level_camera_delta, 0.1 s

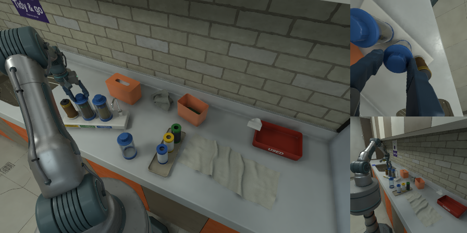R -530 694 717, 0 100 0, -92 0 -39, 56. Base. Camera 901, 1 76 65, 100 -1 0

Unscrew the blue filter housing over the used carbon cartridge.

R498500510500541500500 B500500500
